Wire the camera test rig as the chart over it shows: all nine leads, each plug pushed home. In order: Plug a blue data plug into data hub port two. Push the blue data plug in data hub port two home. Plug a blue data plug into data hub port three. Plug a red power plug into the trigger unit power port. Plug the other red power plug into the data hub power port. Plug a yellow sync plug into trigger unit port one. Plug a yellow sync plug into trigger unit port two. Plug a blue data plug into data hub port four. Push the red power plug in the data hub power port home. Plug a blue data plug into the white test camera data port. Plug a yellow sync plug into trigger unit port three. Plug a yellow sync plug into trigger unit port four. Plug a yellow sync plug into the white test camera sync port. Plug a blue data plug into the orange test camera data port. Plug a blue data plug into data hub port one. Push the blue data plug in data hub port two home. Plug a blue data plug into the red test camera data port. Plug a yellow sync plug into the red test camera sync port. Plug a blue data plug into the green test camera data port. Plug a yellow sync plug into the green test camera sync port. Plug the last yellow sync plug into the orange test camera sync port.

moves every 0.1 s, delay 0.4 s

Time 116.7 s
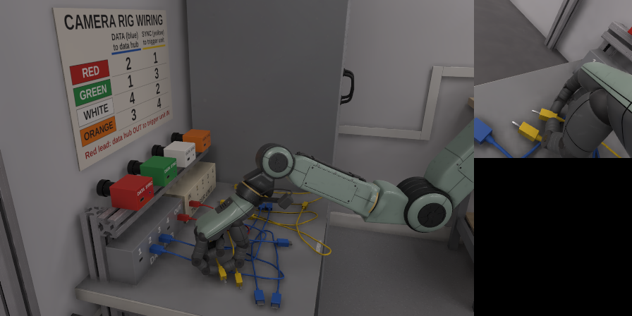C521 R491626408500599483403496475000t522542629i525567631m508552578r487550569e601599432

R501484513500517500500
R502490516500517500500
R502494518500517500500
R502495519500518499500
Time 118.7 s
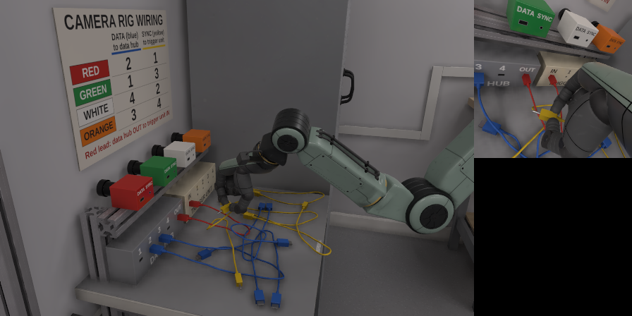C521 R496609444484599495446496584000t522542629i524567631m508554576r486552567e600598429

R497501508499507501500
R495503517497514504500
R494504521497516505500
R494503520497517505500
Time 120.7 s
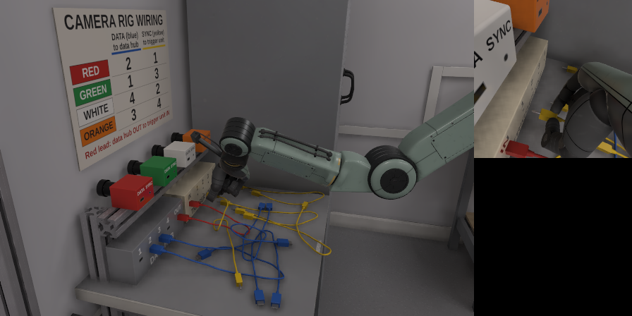C521 R484621478459591502537515592000t522542629i524567631m508554576r486552567e584583439

hold
hold
hold
hold
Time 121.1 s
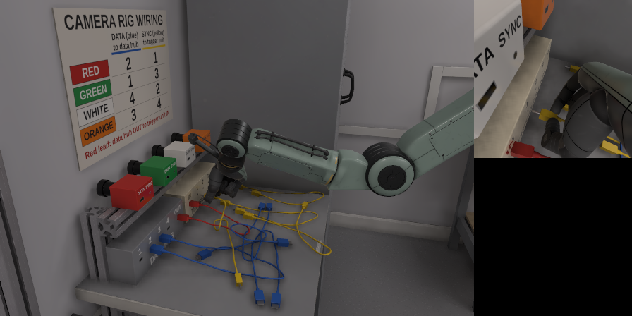C521 R483621479459591502537515592000t522542629i524567631m508554576r486552567e583581440

R498499501
R497499501
R496499501
R495500501
R494499502
R494499502
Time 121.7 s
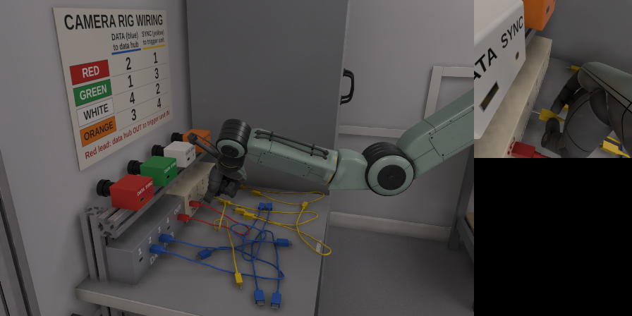C521 R482621479459591502537515592000t522542629i524567631m508554576r486552567e582581440

R496499501499500500500
hold
R498500501500500500500
hold
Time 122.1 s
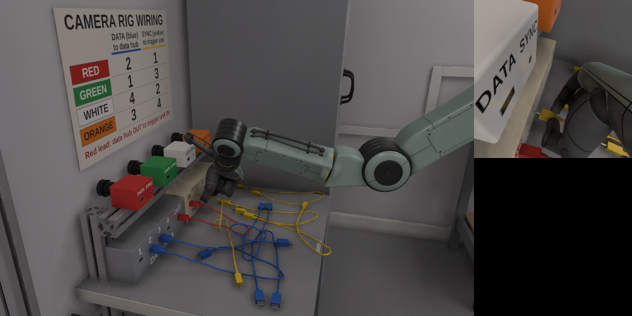C521 R480621479459591502537515592000t521542629i524567631m508554576r486552567e581579440

R498499500
R498499500500500499500t503513494i503487492r500499501
R496499501499500497500t504520489i504480487m500500501
R494498502499499495500t505524486i505477484
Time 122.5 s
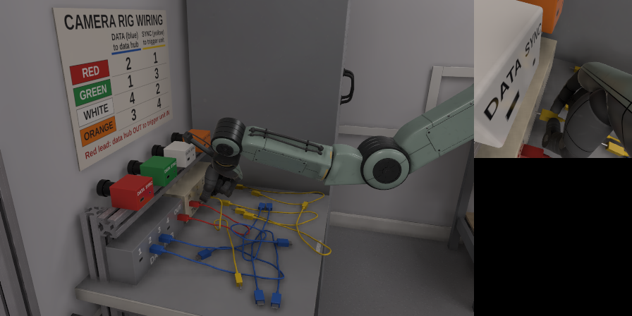C521 R480621480460591501538515591000t521542628i524567631m508554576r486552567e580578440

R493498502t504524486i503476483
R492499502m500500499
R491499501
R490498501r500501499
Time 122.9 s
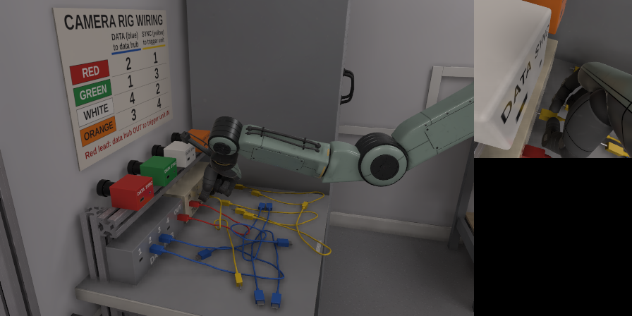C521 R479621480462593500538515591000t521542628i526568631m508554576r486551568e578576441

R488498501
R490499501
R490498501500499500500
hold
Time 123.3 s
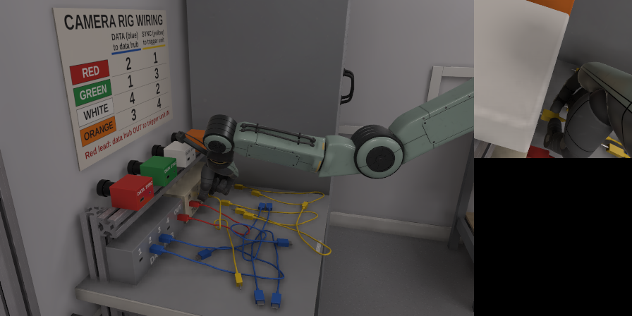C521 R478620480464593500538514591000t519543628i525568632m508554576r486551568e575572441

hold
hold
R496500501t504512494i502486492
R500500501t501500500i500499500
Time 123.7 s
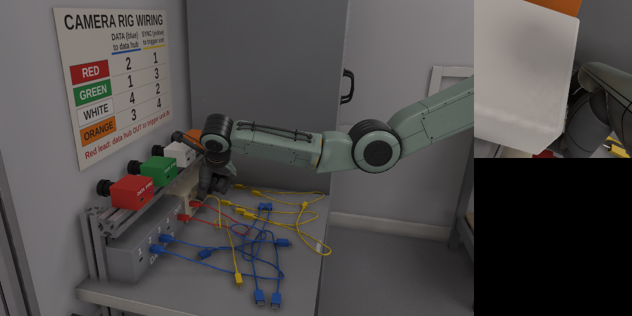C521 R477620480465594500538514591000t518543628i525568632m508554576r486552567e574569441

R502501501t500499500i501500500
R503501500i500501500
R503501500t500499500i500501500
R502500501i500502500
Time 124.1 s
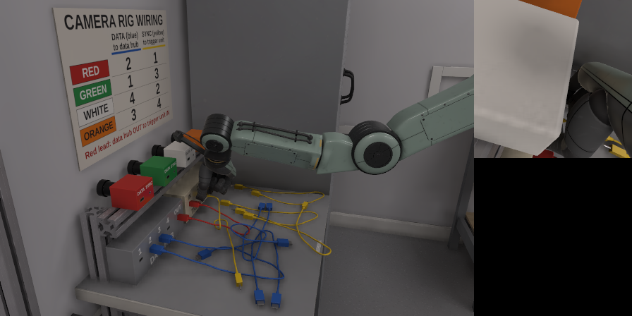C521 R477620480464593500538514591000t517543628i524568632m508554576r486552567e574569441

R502497501t500495500i500506500m500500501r500500501
R503493501t502494501i499507499m500499506r500498505
R508488500t504494500i499505499m500500507r500499506
R513485499t504499500i499501499m500500507r500499506
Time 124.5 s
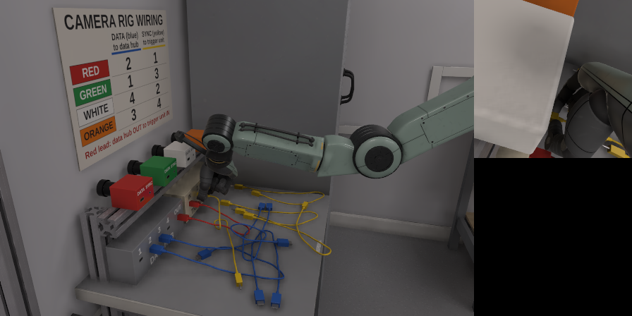C521 R477620480465594500537514592002t517541628i524569632m508554576r486552567e575571441

R518485501502502499500t503502500m500500507r501499506
R521486504505503497500m500499506r501499505
R521491507508504495500m500500503r501498505
R518497510510505494500m500500502
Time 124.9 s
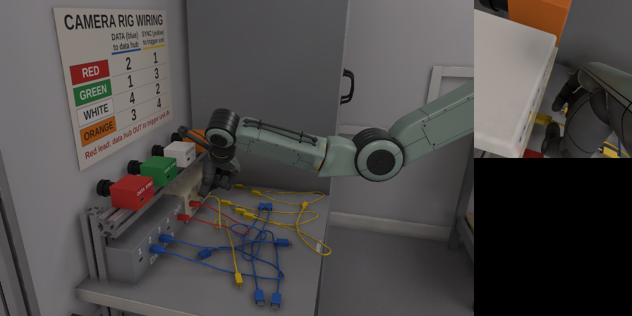C521 R480617480465594500537514592011t520535629i524576631m508553582r486551572e577573441

R513509508508504495500m500500502r500499502
R507518505505503497500
R503514502
hold
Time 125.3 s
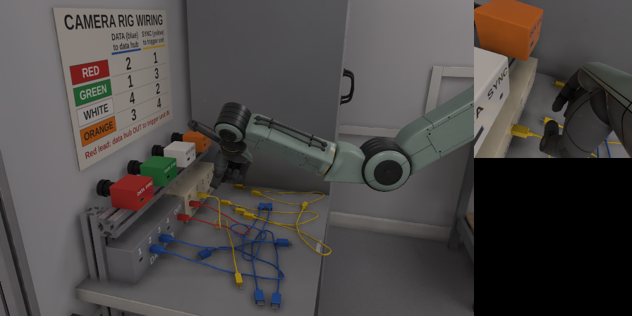C521 R489611483469595510542504590008t522537629i523575631m508553588r487549578e580579440

R501500500
hold
R501502501
R502511504501497501500
